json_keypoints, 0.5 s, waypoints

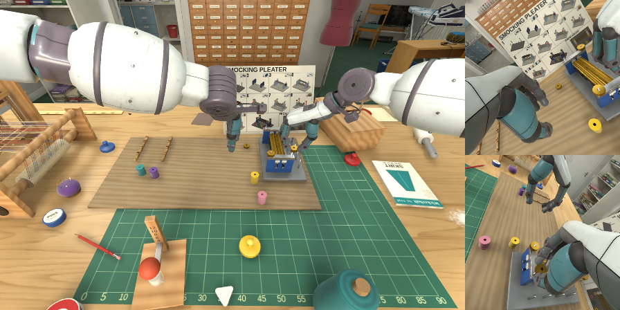R 737 -208 144, 0 0 -100, 44 90 0, 16, tips 22 39 153, 35 75 155, 9 76 154. L 738 1 165, 0 0 -100, -100 8 0, 35, tips 22 -30 154, 34 -85 155, 9 -86 154. Base. Head 0 41. Camera 193 0 584, 75 0 -66, 0 -100 0
{"right": {"points": [736.7, -208.5, 264.3, 729.4, -224.2, 144.2, 745.0, -192.3, 144.3], "thumb": [21.9, 39.4, 152.6], "index": [34.6, 75.0, 155.0], "middle": [9.1, 75.6, 154.1]}, "left": {"points": [738.4, 0.8, 284.7, 711.0, 2.8, 164.7, 765.9, -1.3, 164.7], "thumb": [21.5, -30.1, 153.5], "index": [33.8, -85.3, 154.6], "middle": [9.0, -85.8, 153.9]}, "base": [0.0, 0.0, 0.000], "head": [0.000, 0.722]}

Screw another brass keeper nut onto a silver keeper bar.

{"right": {"points": [736.9, -206.4, 250.9, 732.7, -215.6, 130.9, 742.0, -196.6, 130.9], "thumb": [24.2, 52.3, 148.8], "index": [32.7, 66.0, 152.0], "middle": [8.8, 70.0, 152.1]}, "left": {"points": [738.5, 0.9, 284.6, 711.2, 3.0, 164.6, 765.9, -1.2, 164.6], "thumb": [21.3, -30.2, 153.6], "index": [34.0, -85.9, 154.8], "middle": [9.0, -85.7, 154.0]}, "base": [0.1, 0.0, 0.000], "head": [0.000, 0.724]}
